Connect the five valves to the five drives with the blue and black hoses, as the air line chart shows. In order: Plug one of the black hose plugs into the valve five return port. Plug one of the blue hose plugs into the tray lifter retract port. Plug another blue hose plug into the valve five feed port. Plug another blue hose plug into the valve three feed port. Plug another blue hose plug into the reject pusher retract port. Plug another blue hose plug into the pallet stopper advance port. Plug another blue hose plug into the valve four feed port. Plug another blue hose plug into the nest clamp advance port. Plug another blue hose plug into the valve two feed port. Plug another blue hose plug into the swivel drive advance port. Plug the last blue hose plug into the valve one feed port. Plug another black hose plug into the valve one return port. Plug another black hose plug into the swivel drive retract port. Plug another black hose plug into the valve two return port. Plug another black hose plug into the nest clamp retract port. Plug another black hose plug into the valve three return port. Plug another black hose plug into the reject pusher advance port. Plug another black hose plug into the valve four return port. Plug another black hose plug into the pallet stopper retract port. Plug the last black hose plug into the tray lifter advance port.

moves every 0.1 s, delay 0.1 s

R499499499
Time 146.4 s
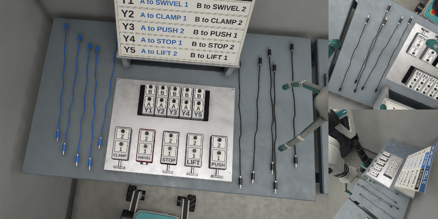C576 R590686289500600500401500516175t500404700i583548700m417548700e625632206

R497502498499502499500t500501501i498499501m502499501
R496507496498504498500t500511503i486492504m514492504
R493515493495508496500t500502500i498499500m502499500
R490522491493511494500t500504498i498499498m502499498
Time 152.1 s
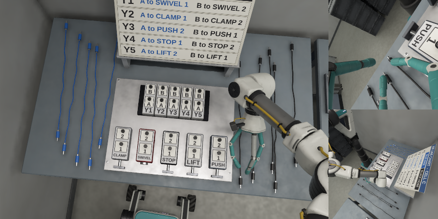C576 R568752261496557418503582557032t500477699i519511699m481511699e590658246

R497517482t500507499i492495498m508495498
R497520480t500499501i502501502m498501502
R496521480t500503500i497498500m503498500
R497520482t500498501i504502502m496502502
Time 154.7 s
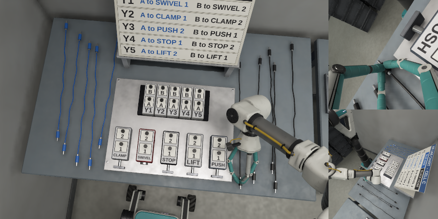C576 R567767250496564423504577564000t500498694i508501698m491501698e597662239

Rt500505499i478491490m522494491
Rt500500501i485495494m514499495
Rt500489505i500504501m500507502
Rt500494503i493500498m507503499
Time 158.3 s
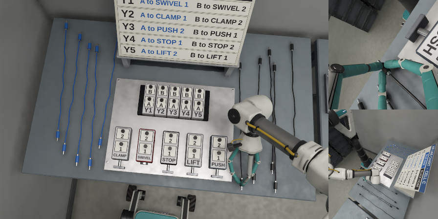C576 R568763249496564424504576564007t500492697i510503698m489505698e599660238

R499484499
R499486499
R499489499
R499493499
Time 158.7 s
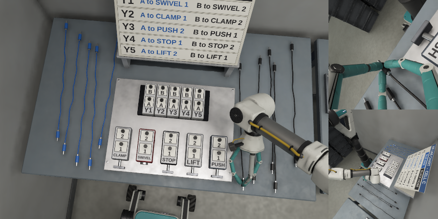C576 R568759249496564424504576564007t500492697i510503698m489505698e601657237

hold
hold
R499498499
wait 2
R502493496502499501500
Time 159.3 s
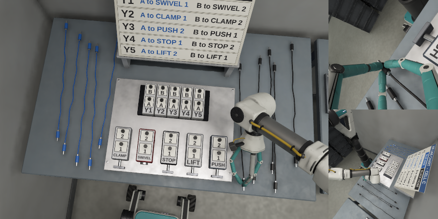C576 R568758249496564423504577564007t500492697i510503698m489505698e602657236

R507487493505497501500
R514478488508495501500e526477478
R519472484511494501500
R522468482512493502500
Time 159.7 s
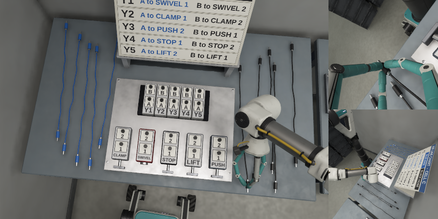C576 R571753247498569428500572569007t500492697i510503698m489505698e606653233

R523468481512492502500
R524470480512492502500
R525473478512492501500
R527476476512493501500
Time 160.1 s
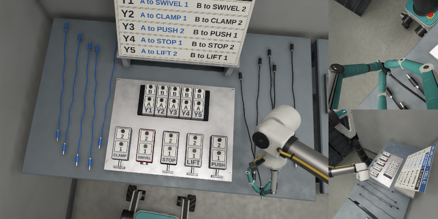C576 R580744241503579439492561579007t500492697i510503698m489505698e618643218

R528478475512493501500
R527481476511493501500
R524483478510494501500e515489447
R519486483507495500500
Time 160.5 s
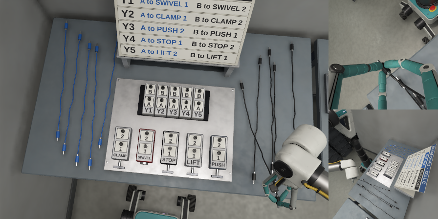C576 R590738234506587451484549586007t500492697i510503698m489505698e627638199

R513489487505496500500
hold
hold
hold
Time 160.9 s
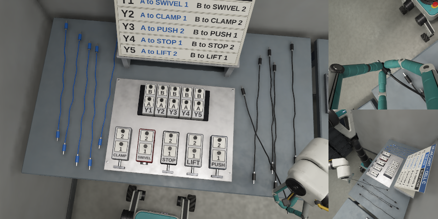C576 R595735231508590457480544588007t500492697i510503698m489505698e630636187

hold
hold
hold
hold
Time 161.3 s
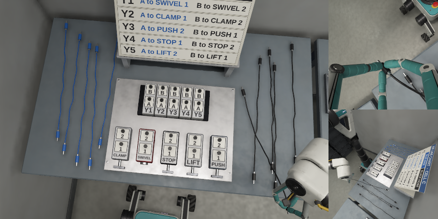C576 R595735231508590457480544588007t500492697i510503698m489505698e630636187

hold
hold
R499498499501500500500
hold
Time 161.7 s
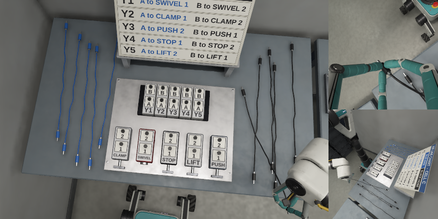C576 R595735231508590457480544588007t500492697i510503698m489505698e630636187

hold
R499499499
hold
hold
